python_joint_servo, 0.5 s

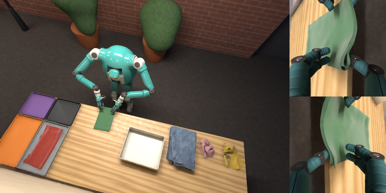R joints 39 46 -57 118 -160 54 -111, 458 -64 827, 60 43 -67, 74 1 67, 33, tips 0 -25 144, 12 25 146, -12 26 146. L joints 38 45 -54 118 -160 56 -113, 460 62 829, 61 -42 -68, -74 0 -67, 31, tips 0 23 144, 12 -24 146, -12 -25 146. Torso joints 486. Base. Camera 1099 491 2483, -48 -7 -87, -23 97 5
right.servo_j([0.685, 0.811, -0.990, 2.065, -2.786, 0.943, -1.934])
right.gripper.move(0.033)
right.move_thumb(0.000, -0.025, 0.144)
right.move_index(0.012, 0.025, 0.146)
right.move_middle(-0.012, 0.026, 0.146)
left.servo_j([0.658, 0.778, -0.946, 2.063, -2.786, 0.978, -1.965])
left.gripper.move(0.031)
left.move_thumb(0.000, 0.023, 0.144)
left.move_index(0.012, -0.024, 0.146)
left.move_middle(-0.012, -0.025, 0.146)
torso.move(0.486)
base.move(0.000, 0.000, 0.000)

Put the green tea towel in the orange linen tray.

right.servo_j([0.705, 0.810, -0.987, 2.045, -2.763, 0.937, -1.943])
right.gripper.move(0.037)
right.move_thumb(0.000, -0.027, 0.146)
right.move_index(0.012, 0.026, 0.147)
left.servo_j([0.676, 0.780, -0.943, 2.046, -2.765, 0.972, -1.973])
left.gripper.move(0.036)
left.move_thumb(0.000, 0.027, 0.145)
left.move_index(0.012, -0.025, 0.147)
left.move_middle(-0.012, -0.026, 0.147)
